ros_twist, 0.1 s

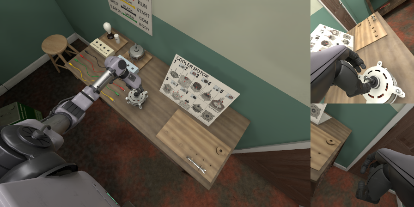R 264 -416 196, 0 0 -100, 99 -15 0, 8, tips 15 30 109, 22 63 109, 5 43 74, -11 40 66, -27 38 59. L 425 390 147, 0 1 -100, -27 96 1, 36, tips 15 -21 124, 23 -72 125, 5 -73 125, -11 -40 66, -27 -38 59. Base. Head 40 69. Camera 203 36 949, 28 23 -93, 65 -76 0

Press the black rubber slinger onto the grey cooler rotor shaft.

right_twist: {linear: {x: 0.000, y: 0.000, z: 0.000}, angular: {x: 0.00, y: 0.00, z: 0.00}}
right_gripper: {position: 0.008}
right_thumb: {thumb_x: 0.000, thumb_y: 0.000, thumb_z: 0.000}
right_index: {index_x: 0.000, index_y: 0.000, index_z: 0.000}
right_middle: {middle_x: 0.000, middle_y: 0.000, middle_z: 0.000}
right_ring: {ring_x: 0.000, ring_y: 0.000, ring_z: 0.000}
right_little: {little_x: 0.000, little_y: 0.000, little_z: 0.000}
left_twist: {linear: {x: 0.002, y: 0.071, z: 0.045}, angular: {x: 0.03, y: -0.02, z: 1.06}}
left_gripper: {position: 0.049}
left_thumb: {thumb_x: 0.000, thumb_y: 0.036, thumb_z: 0.000}
left_index: {index_x: 0.005, index_y: -0.037, index_z: 0.000}
left_middle: {middle_x: 0.000, middle_y: -0.037, middle_z: 0.000}
left_ring: {ring_x: 0.000, ring_y: 0.000, ring_z: 0.000}
left_little: {little_x: 0.000, little_y: 0.000, little_z: 0.000}
cmd_vel: {linear: {x: 0.000, y: 0.000}, angular: {z: 0.00}}
head: {pan: 0.00, tilt: 0.00}
